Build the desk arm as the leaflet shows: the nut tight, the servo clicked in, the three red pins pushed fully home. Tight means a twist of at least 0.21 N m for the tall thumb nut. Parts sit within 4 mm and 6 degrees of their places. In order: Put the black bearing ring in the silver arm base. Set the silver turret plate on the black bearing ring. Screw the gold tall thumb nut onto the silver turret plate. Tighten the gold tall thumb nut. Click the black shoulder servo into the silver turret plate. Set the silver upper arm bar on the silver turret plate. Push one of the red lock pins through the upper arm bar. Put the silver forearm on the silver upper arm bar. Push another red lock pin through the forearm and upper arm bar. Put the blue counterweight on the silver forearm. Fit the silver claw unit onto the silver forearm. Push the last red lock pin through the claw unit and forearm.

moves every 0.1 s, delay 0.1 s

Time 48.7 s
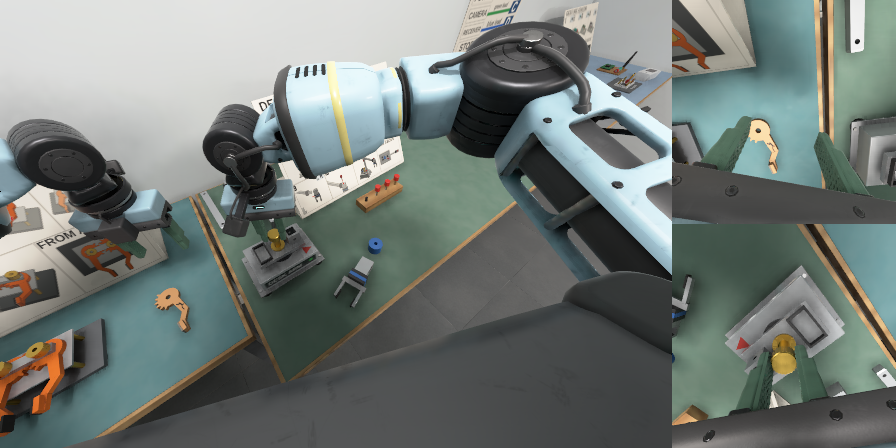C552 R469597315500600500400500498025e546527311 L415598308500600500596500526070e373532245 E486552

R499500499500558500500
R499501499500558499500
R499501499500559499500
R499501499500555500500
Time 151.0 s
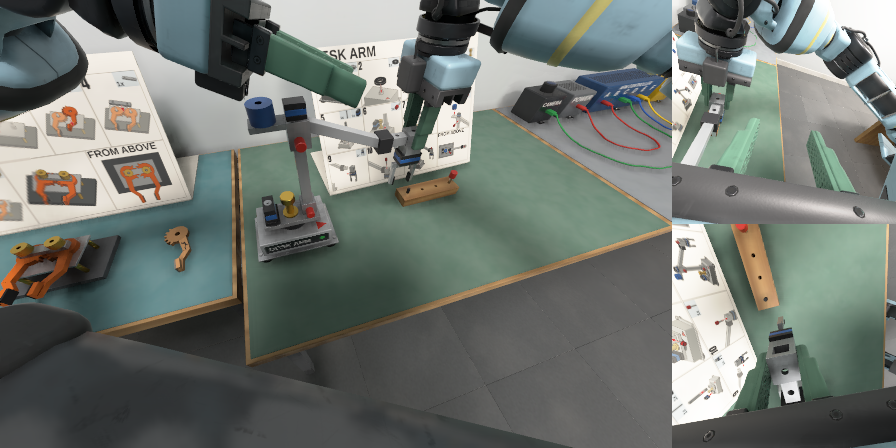C552 R534556338499600500528500404028e583517279 L506521306592539505512485402052e387534292 E511552

hold
R500500500
R501500500
R502500501
R502499500501500499500
R500499499
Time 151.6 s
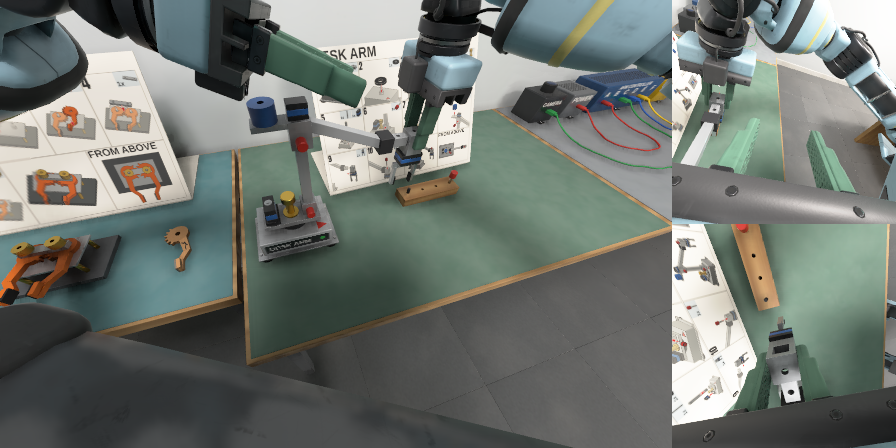C552 R535556338499600500528500404028e583517279 L506521306592539505512485402052e387534292 E511552

R497499499
R495500499
R495500499
R495500498
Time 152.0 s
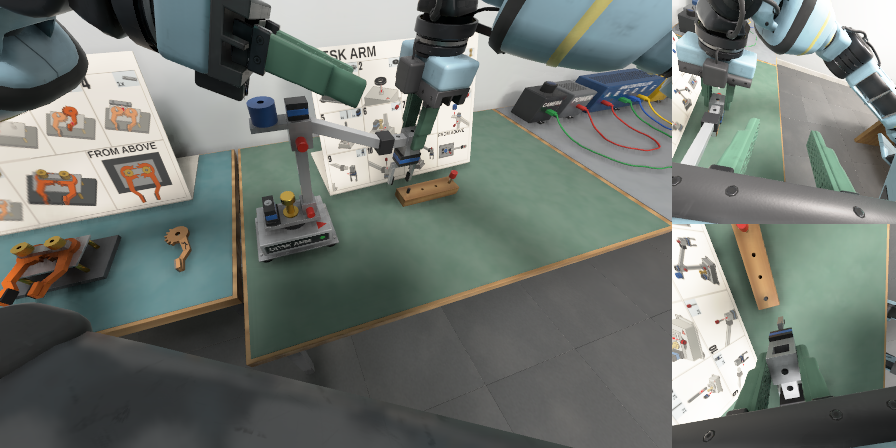C552 R534556338500600501528500404028e583516279 L506521306592539505512485402052e387534292 E511552

R495499498
R494499499
R494500499
R495500498
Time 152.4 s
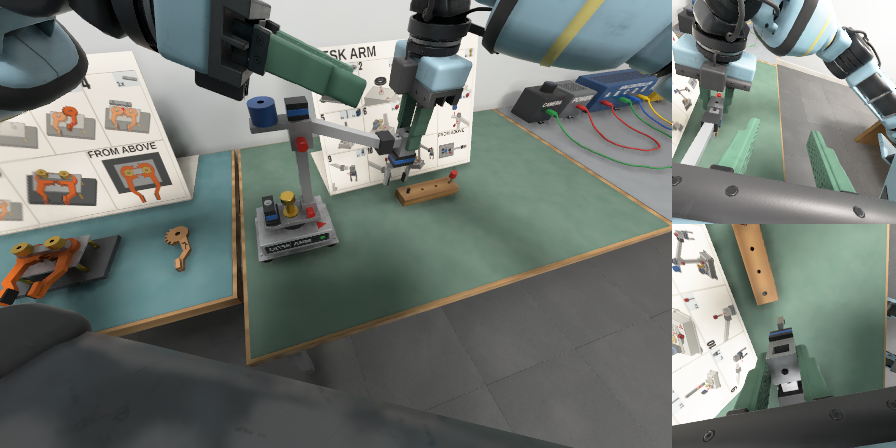C552 R531556337500600501528500404028e582516279 L506521306592539505512485402052e387534293 E511552

R495500498
R495499499
R494499499
R495499498
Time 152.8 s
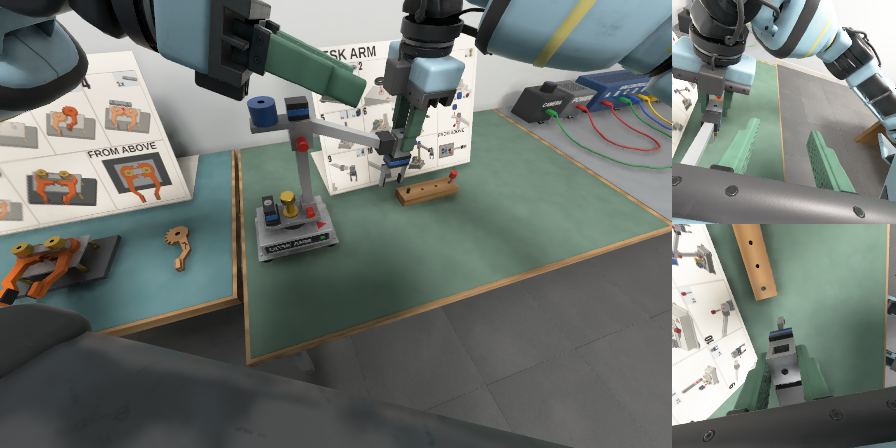C552 R529556336500600501528500404028e580516279 L506521306592539505512485402052e387534293 E511552

R495500498
R495500499
R494500499
R500500500
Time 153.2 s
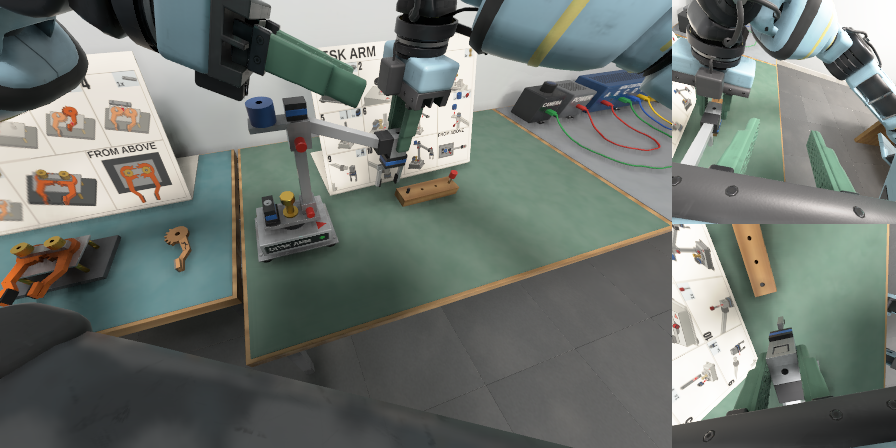C552 R527556336500600501528501404028e579516280 L506521306592539505512485402052e387534293 E511552

hold
hold
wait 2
R499500500500500500513
hold
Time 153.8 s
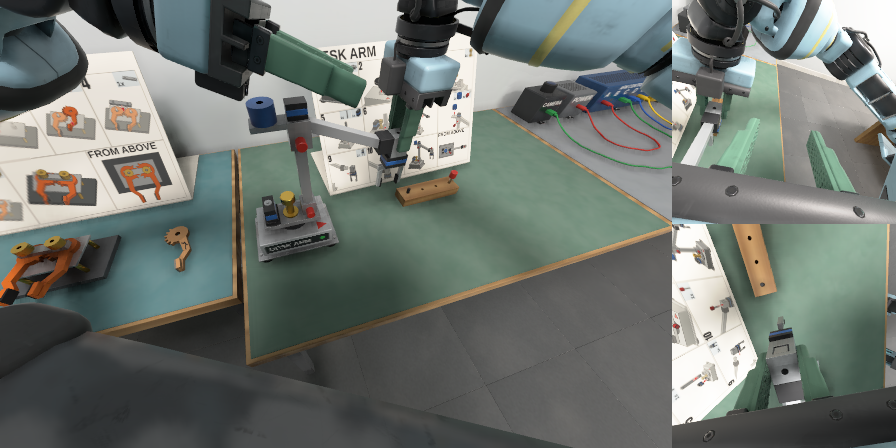C552 R528556336500600501528501404028e579516280 L506521306592539505512485402052e387534293 E511552

hold
hold
hold
R501495500
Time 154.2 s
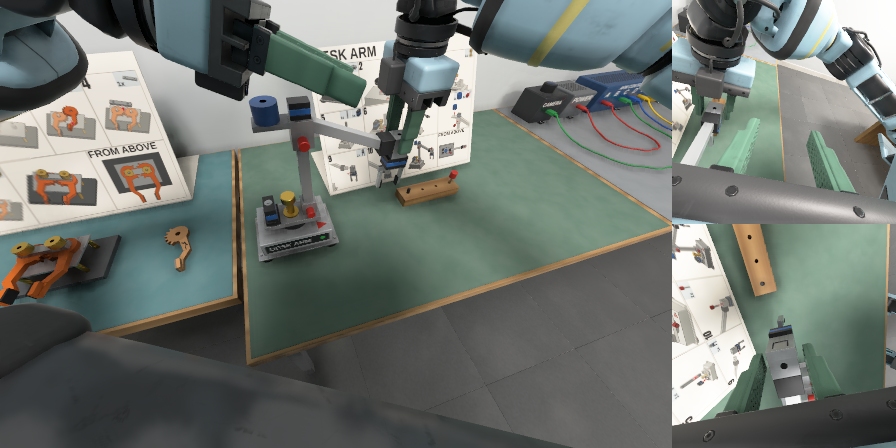C552 R527556336500600501528501404041e579516280 L506521306592539505512485402052e387534293 E511552

R501489500
R506485502501504501500
R514486505502511502500
R527494509504520504500
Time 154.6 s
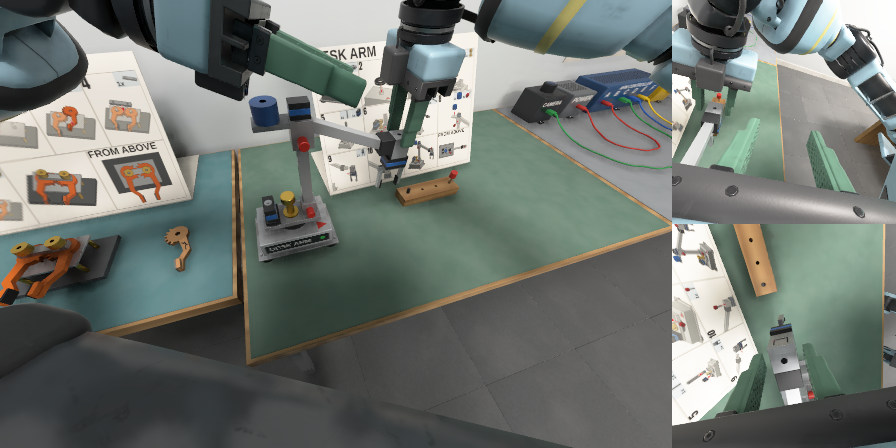C552 R528552336499600501526501403041e579514279 L506521306592539505512485402052e387534293 E511552

R540505513505529507500
R549515517505535509500
R552522518505538511500
R551528518505537512500
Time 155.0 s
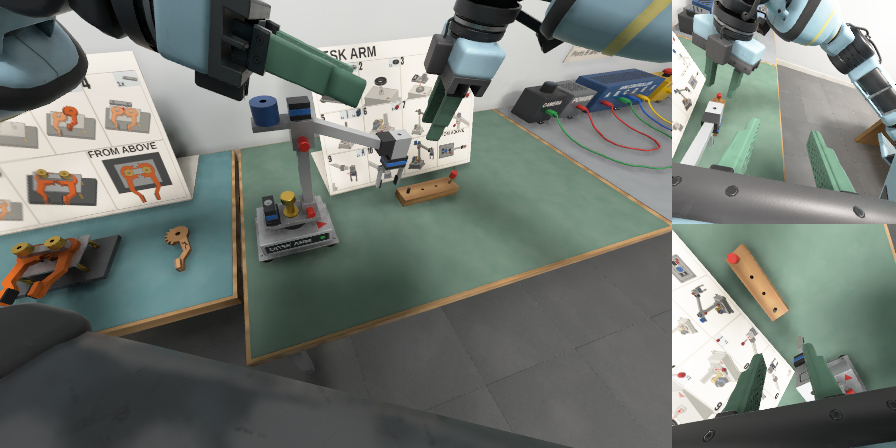C552 R544553342492599510485508401041e593516275 L506521306592539505512485402052e387534293 E511552

R550532517504535512500
R544535516502532512500
R536535514501527511500e522520488
R525530511501519508500
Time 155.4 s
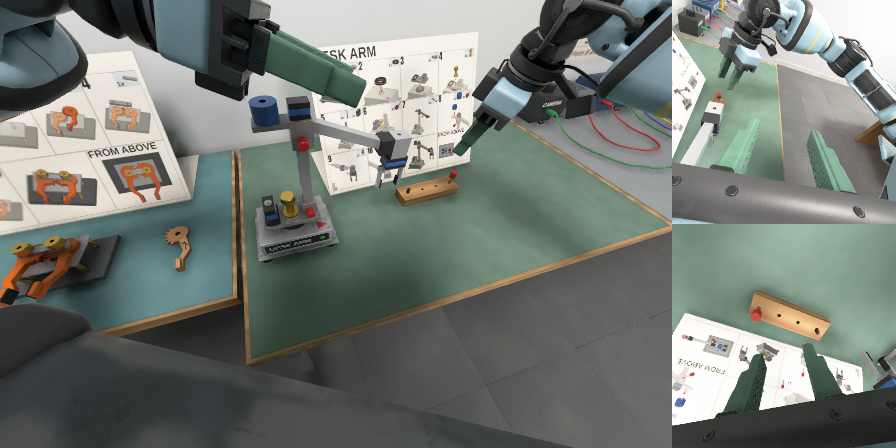C552 R566567350482596522435505424041e609527269 L506521306592539505512485402052e387534293 E511552

R515522508501511505500
R506513505501505502500
hold
R500500500
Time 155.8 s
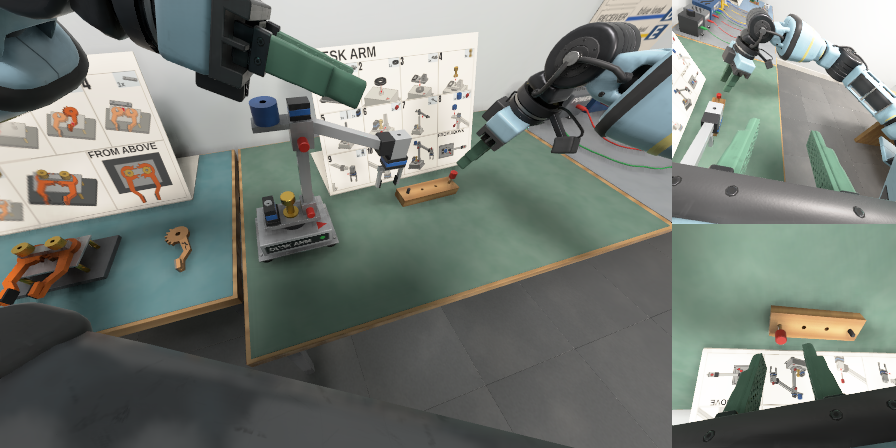C552 R573577354479594527421500438041e613532266 L506522306592539505512485402052e387534293 E511552

R500500499500500500500
hold
R500500500500500500489
R499505502
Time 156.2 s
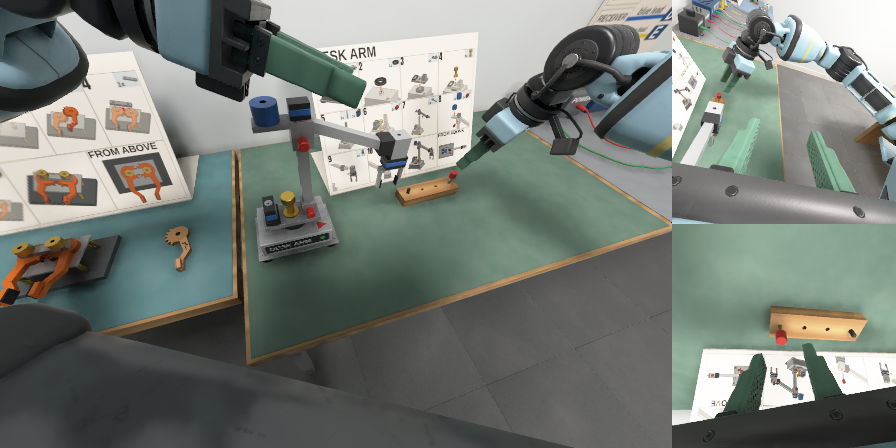C552 R573577353479594527421500439041e614532266 L506522306592539505512485402052e387534293 E511552

R498512504
R497520506
R496525507
R496522506
